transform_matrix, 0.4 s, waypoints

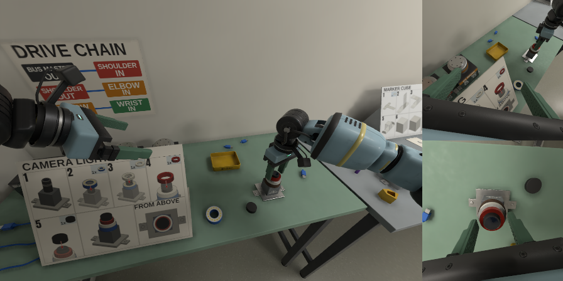R 535 -250 111, 0 -1 -100, -44 90 -1, 53. L 456 168 336, 59 -51 -63, -73 -67 -14, 110. Base. Camera 163 -3 546, 80 -3 -60, -4 -100 0
right matrix: -0.897 -0.441 -0.003 0.535 -0.441 0.897 -0.008 -0.250 0.007 -0.006 -1.000 0.111; gripper: 0.053
left matrix: 0.347 -0.730 0.588 0.456 -0.540 -0.669 -0.511 0.168 0.767 -0.140 -0.627 0.336; gripper: 0.110
base: 0.000 0.000 0.000

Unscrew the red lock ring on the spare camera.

right matrix: -0.998 -0.070 -0.006 0.536 -0.070 0.998 -0.007 -0.250 0.007 -0.007 -1.000 0.111; gripper: 0.054
left matrix: 0.350 -0.730 0.588 0.456 -0.540 -0.669 -0.510 0.168 0.766 -0.139 -0.628 0.336
base: 0.000 0.000 -0.001
